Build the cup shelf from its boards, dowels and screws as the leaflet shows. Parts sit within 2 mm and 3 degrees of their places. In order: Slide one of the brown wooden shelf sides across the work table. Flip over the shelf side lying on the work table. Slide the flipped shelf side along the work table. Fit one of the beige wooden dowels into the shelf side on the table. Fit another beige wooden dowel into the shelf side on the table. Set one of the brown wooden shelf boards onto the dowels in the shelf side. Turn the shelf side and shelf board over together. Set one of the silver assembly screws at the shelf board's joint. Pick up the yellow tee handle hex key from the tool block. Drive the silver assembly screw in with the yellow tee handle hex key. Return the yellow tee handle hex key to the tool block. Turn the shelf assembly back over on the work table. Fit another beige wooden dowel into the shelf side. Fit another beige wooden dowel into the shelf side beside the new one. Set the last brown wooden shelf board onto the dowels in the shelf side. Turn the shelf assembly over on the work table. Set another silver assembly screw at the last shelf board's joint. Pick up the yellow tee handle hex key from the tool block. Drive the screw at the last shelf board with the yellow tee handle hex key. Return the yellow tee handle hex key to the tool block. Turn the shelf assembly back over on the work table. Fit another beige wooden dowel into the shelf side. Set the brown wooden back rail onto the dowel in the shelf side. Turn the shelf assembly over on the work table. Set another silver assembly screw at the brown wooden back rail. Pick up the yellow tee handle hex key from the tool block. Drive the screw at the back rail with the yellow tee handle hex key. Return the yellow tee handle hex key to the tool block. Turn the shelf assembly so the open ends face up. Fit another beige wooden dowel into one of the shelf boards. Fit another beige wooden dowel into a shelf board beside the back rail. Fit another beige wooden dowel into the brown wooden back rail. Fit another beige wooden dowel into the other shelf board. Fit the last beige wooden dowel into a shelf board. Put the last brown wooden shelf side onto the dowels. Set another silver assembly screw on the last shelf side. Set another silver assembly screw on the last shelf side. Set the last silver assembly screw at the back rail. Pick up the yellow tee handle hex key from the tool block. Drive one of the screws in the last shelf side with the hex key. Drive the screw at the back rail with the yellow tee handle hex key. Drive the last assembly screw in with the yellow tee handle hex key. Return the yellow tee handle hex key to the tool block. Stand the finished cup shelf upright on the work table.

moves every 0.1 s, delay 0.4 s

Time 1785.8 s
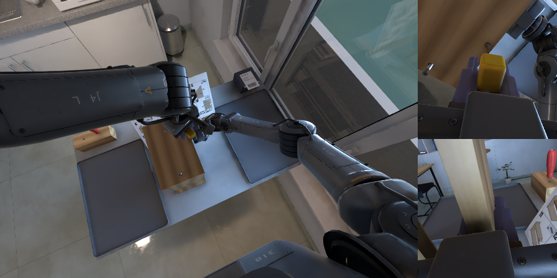C571 R462688319407500462462500593020e567628299 L482640308500600500567501574026e442525262

L500497499
L500494499500497499500
L500495499500477500500
L500499499500457500500
L501500500500449500500
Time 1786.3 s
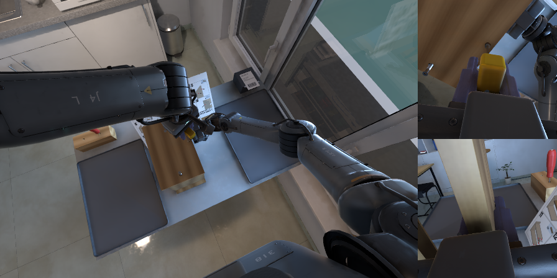C571 R462688319407500462462500593020e567628299 L482640308500600500567500574026e442525262

L500499500500448500500
L500500500500448500500
L501500500500447500500
L501500500500447500500
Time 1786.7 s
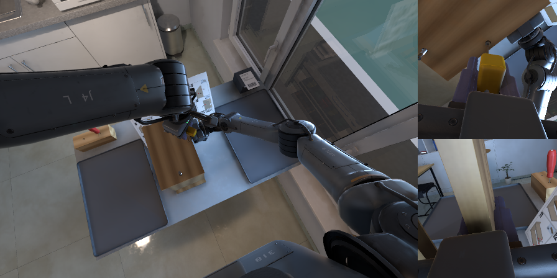C571 R461688319408499462462500592020e566628299 L482639308500600500538500592026e438527262

L501500500500448500500
L501500500499448500500e495512503
L501500500500447500500
L500500500500447501500
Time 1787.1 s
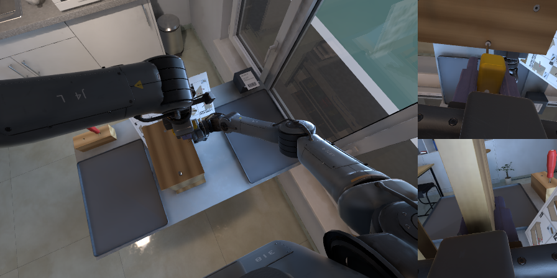C571 R462688319408499462462500592020e566628299 L483639308500600500459500591026e433533264

L500501500499448501500
L501501501500448500500
L501501501500447500500e499503501
L500500501500447500500e501499500
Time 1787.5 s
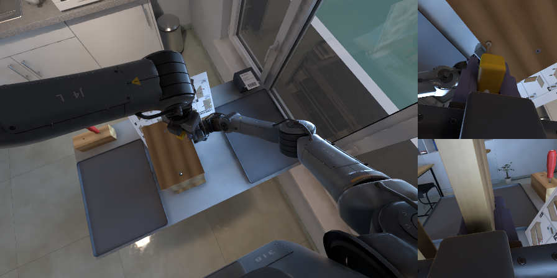C571 R461688319408499462462500592020e567628299 L483638308500600500406500533026e429539265

L500499501500447500500e501497500
L500500500500447500500e500501500
L500500501500448500500e501498500
L500500500500448500500e500501500
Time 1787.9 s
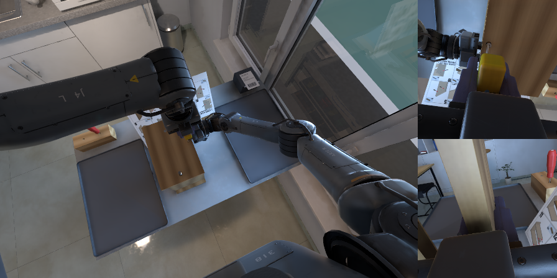C571 R462688319408499462462500592020e566628299 L483639308500600499411500454026e428544266

L499499500500447500500e501498499
L500500499499447500500e500501500
L500499500500447500500e500501501
L500500501500447500500e499501501
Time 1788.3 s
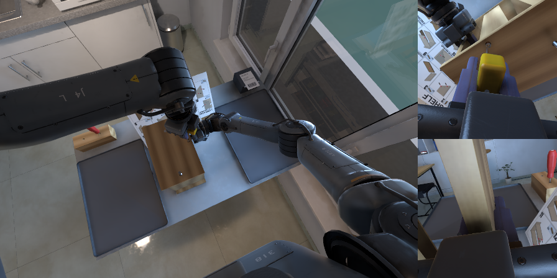C571 R461688318408499462462500592020e566628299 L483639309500600500472500404026e428544266

L500501500500448500500e500500500
L499500500500448500500e500500499
L499500499500451500500
L499499500500469500500
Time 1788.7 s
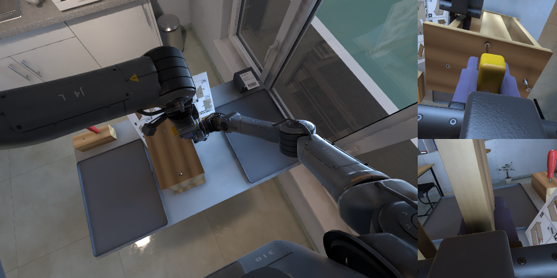C571 R461688318408499462462500592020e566628299 L483638309500600500551500414026e428544266

hold
L500500500
L500501500500500500500
L500500500
